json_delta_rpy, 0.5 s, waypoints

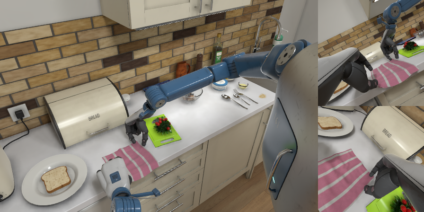R 646 -387 938, -13 21 -97, 93 -32 -20, 23, tips 21 36 177, 21 98 178, 9 62 105, -14 57 94, -30 55 85. L 659 -159 972, 22 -58 -79, -53 61 -59, 23, tips 21 -35 177, 21 -97 178, 9 -61 106, -14 -57 93, -30 -55 85. Camera 370 439 1765, 16 -80 -58, -98 -19 -2

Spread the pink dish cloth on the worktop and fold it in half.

{"right": {"position": {"x": -1.3, "y": -0.2, "z": -3.4}, "rotation": {"roll": 0.0, "pitch": 0.5, "yaw": 0.0}, "thumb": {"thumb_x": 0.1, "thumb_y": 0.0, "thumb_z": 0.0}, "index": {"index_x": -1.0, "index_y": 2.0, "index_z": 0.0}, "middle": {"middle_x": -0.4, "middle_y": 0.3, "middle_z": -0.4}, "ring": {"ring_x": 0.0, "ring_y": 0.0, "ring_z": 0.1}, "little": {"little_x": 0.3, "little_y": 0.0, "little_z": 0.0}}, "left": {"position": {"x": -26.8, "y": 20.1, "z": -32.1}, "rotation": {"roll": -11.3, "pitch": -8.7, "yaw": 4.8}, "thumb": {"thumb_x": 0.1, "thumb_y": -0.1, "thumb_z": 0.0}, "index": {"index_x": 0.2, "index_y": -0.3, "index_z": 0.7}, "middle": {"middle_x": -0.1, "middle_y": 0.0, "middle_z": 0.1}, "ring": {"ring_x": -0.1, "ring_y": -0.3, "ring_z": -0.3}, "little": {"little_x": -0.2, "little_y": -0.3, "little_z": -0.3}}}
